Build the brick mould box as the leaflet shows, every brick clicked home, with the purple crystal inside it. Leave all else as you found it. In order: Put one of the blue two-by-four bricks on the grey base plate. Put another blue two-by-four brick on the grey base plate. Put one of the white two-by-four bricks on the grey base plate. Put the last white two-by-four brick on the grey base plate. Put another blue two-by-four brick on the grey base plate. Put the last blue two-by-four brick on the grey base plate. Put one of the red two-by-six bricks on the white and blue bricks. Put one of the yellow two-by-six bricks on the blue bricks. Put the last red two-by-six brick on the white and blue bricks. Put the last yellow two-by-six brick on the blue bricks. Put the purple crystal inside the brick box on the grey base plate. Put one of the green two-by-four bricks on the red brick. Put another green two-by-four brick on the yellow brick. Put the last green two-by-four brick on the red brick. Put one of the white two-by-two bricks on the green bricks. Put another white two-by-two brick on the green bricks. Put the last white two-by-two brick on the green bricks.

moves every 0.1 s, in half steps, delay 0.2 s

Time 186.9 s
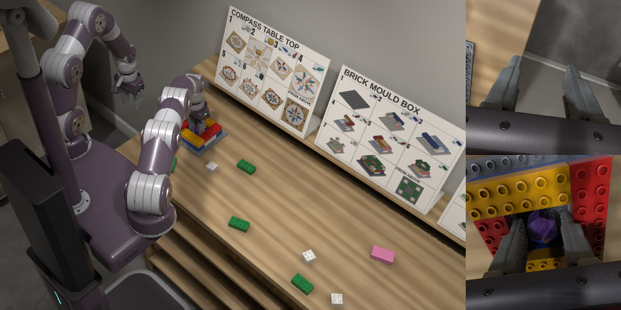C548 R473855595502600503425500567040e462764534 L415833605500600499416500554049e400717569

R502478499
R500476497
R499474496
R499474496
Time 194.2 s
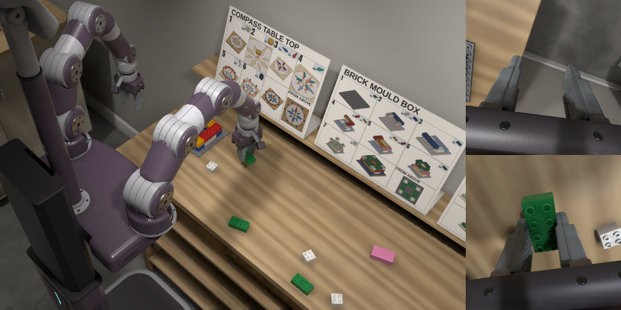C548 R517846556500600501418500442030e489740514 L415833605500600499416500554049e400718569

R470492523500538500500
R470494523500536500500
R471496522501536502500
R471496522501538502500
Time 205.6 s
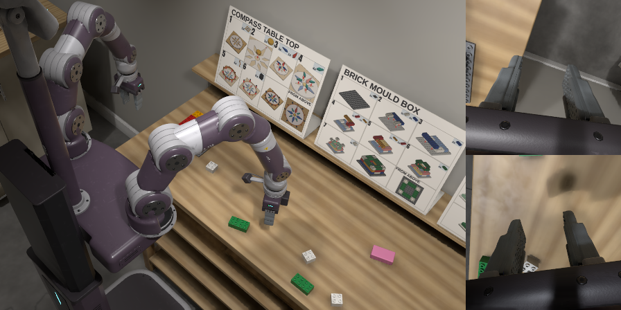C548 R535840485499600500529500596045e502722474 L415833605500600499416500554049e400718569

R541498409497532500500
R541496406499532498500
R541496406499530498500
R541496406499530498500
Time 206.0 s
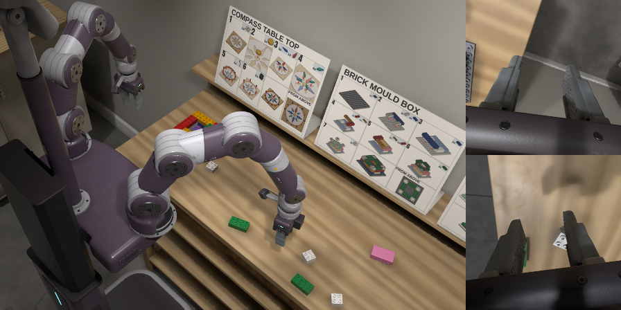C548 R544839466499600500551501586045e507724462 L415833605500600499416500554049e400718569

R538504408497526500500
R534518419497520500500
R521538449
R509552476498504497500
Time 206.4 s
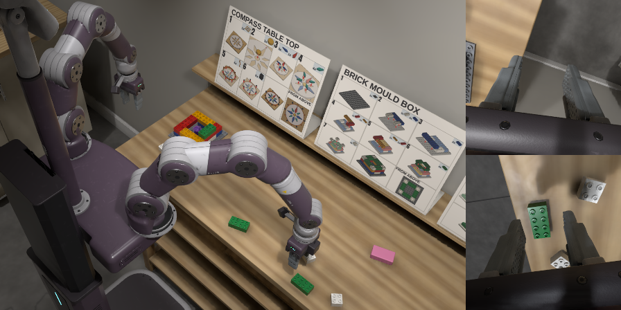C548 R553839446499600500568501574045e511728450 L415833605500600499416500554049e400718569

R502548493
R499534498
R499516498
hold
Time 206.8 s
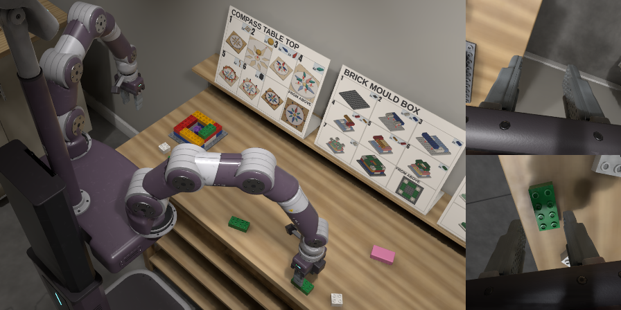C548 R557850439500600499571501570045e516737446 L415833605500600500416500554049e400718569

hold
R497498500
hold
hold
R496498501
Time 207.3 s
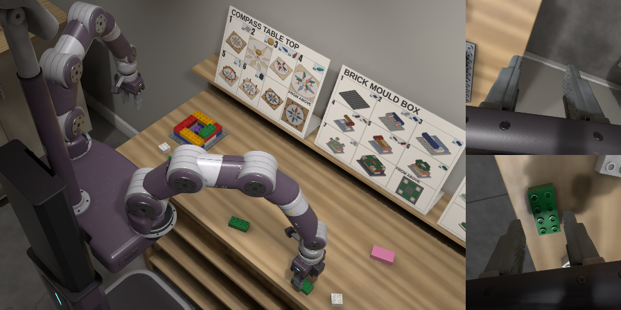C548 R557851439500600499571501570045e516738446 L415833605500600500416500554049e400718569

hold
R497498502
hold
hold
hold
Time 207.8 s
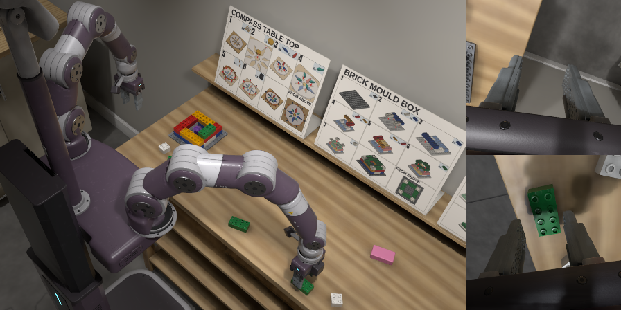C548 R556851439500600499571501570045e516738446 L415833605500600500416500554049e400718569

R499504498
R500510500
R498518501501498502500
R500524503
R498524501502498499500
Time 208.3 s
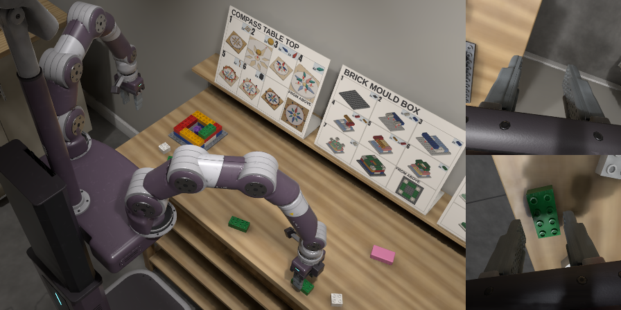C548 R557853439500600499571501570045e516739446 L415833605500600500416500554049e400718569

R498522501502498499500
R500516500
R500510500500498500500
R497504500
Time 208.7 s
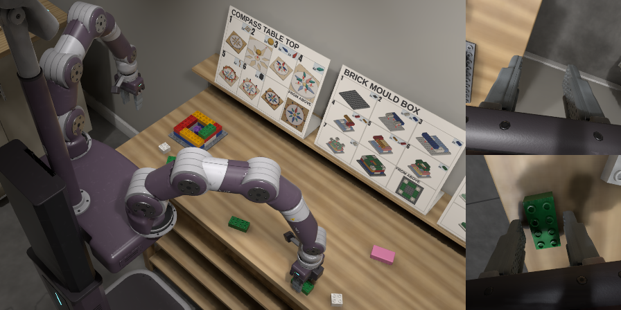C548 R557859440499600500570500571045e518744446 L415833605500600500416500554049e400718569

R497500500
hold
hold
R497498500500500500460
R497498500500500500460
